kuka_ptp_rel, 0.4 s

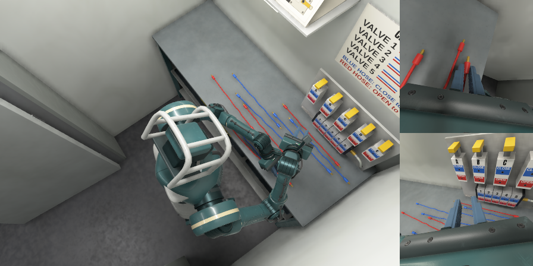R joints 44 6 -21 124 33 -96 7, 496 -24 331, 67 57 -47, 65 -76 1, 22. L joints 33 14 -57 104 45 -68 -1, 396 -104 47, 16 -65 -74, -91 -38 14, 11. Torso joints 444. Base. Camera 104 -274 1393, 1 36 -93, 93 -34 -12

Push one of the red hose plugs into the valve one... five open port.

R: PTP_REL {A1 -3.06, A2 1.58, A3 1.01, A4 -0.74, A5 13.70, A6 1.11, A7 -9.91}
L: PTP_REL {A1 -4.80, A2 -0.52, A3 9.62, A4 -4.08, A5 3.96, A6 9.72, A7 6.57}
L: GRIP(0.3)
